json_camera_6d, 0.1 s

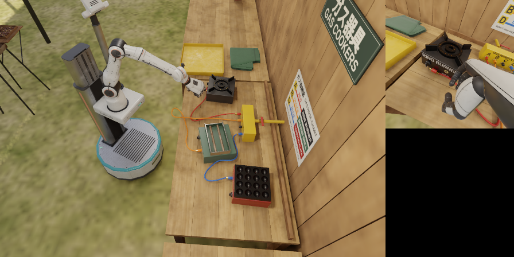R 22 -287 1871, -8 32 94, 99 12 4, 11, tips 24 43 155, 25 90 157, 9 62 106, -14 57 94, -30 56 85. Base. Camera 2212, -2 -60 -80
{"arm": {"position": [0.022, -0.287, 1.871], "rotation": [0.095, -0.940, 0.328, 0.992, 0.116, 0.044], "gripper": 0.011, "thumb": [0.024, 0.043, 0.155], "index": [0.025, 0.090, 0.157], "middle": [0.009, 0.062, 0.106], "ring": [-0.014, 0.057, 0.094], "little": [-0.030, 0.056, 0.085]}, "base": [0.000, 0.000, 0.000]}

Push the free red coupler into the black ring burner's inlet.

{"arm": {"position": [0.030, -0.269, 1.859], "rotation": [0.231, -0.907, 0.353, 0.970, 0.244, -0.007], "gripper": 0.011, "thumb": [0.024, 0.044, 0.155], "index": [0.025, 0.090, 0.157], "middle": [0.009, 0.062, 0.106], "ring": [-0.014, 0.057, 0.093], "little": [-0.030, 0.056, 0.085]}, "base": [0.000, 0.000, 0.000]}
